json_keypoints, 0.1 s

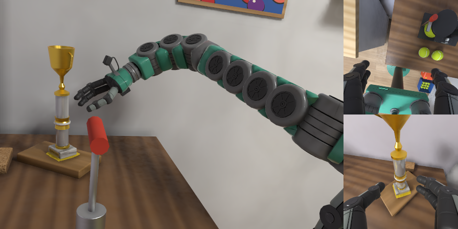R 669 -764 176, 80 23 -56, 28 -96 0, 67, tips 0 -43 146, 12 41 147, -12 41 147. L 531 58 289, 0 0 -100, 14 -99 0, 126, tips 0 75 145, 12 -74 147, -12 -74 147. Camera 742 144 426, -33 -90 -27, -94 31 13
{"right": {"points": [573.9, -791.4, 243.7, 657.4, -722.4, 176.4, 681.4, -805.6, 176.5], "thumb": [0.0, -42.6, 145.5], "index": [11.5, 41.3, 146.7], "middle": [-11.5, 41.0, 146.9]}, "left": {"points": [530.6, 57.6, 409.3, 541.0, -14.7, 289.3, 520.0, 129.9, 289.3], "thumb": [0.0, 75.2, 145.4], "index": [11.5, -74.1, 146.5], "middle": [-11.5, -74.1, 146.5]}}

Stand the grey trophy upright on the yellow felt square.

{"right": {"points": [548.0, -799.2, 273.1, 620.4, -729.7, 192.5, 646.1, -818.9, 192.1], "thumb": [0.0, -45.6, 145.5], "index": [11.5, 45.3, 146.7], "middle": [-11.5, 45.0, 146.9]}, "left": {"points": [530.5, 57.7, 409.4, 541.0, -14.6, 289.4, 520.0, 130.0, 289.4]}}
